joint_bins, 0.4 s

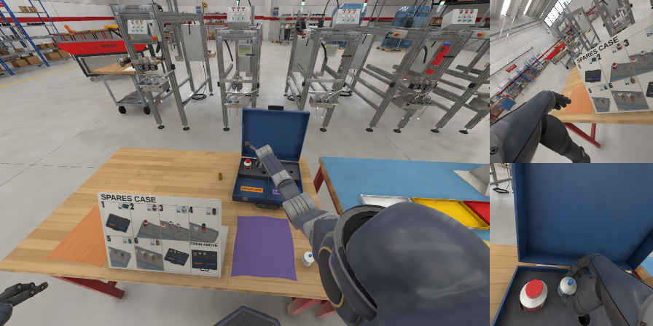R joints 29 51 -27 38 -2 -48 63, 694 -450 59, 29 13 -95, 50 -86 4, 28, tips 15 26 124, 24 69 125, 6 68 125, -10 43 56, -22 42 51. L joints 38 5 17 141 40 -105 -30, 338 325 241, 26 0 -97, -97 0 -26, 96, tips 15 12 123, 21 -106 124, 4 -106 125, -13 -107 122, -28 -104 102. Torso joints 636. Base. Head -28 42. Camera 107 -40 704, 65 -35 -67, -47 -88 0

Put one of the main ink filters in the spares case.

127 128 128 125 128 130 128 35 128 128 128 128 128 128 128 128 128 128 128 128 128 128 128 128 128 128 128 127 128 128 255 128 128 128 128 128 128 128 128 128 128 128 128 128 128 128 128 128 128 128 128 128
